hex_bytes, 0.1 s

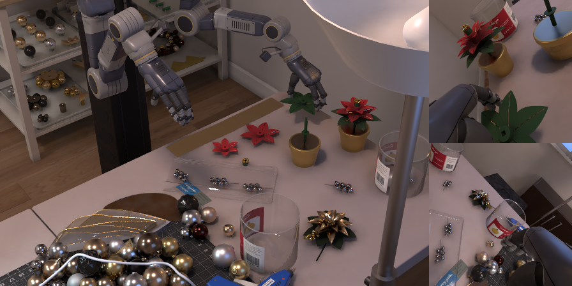R -136 963 1430, 0 100 0, 78 0 -63, 96, tips 15 -12 123, 21 106 124, 4 106 125, -13 107 122, -28 104 102. L 242 1170 1764, 2 100 -1, -78 2 62, 87, tips 15 4 125, 23 -97 126, 7 -98 125, -10 -43 56, -22 -42 51. Base. Camera 1234, -2 60 80, 100 3 0

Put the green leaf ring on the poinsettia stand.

8008008008008008000008008008008008008008008008008008008008008008008338057607F98008423FC800800800800800800800800800800800800800800800800800800
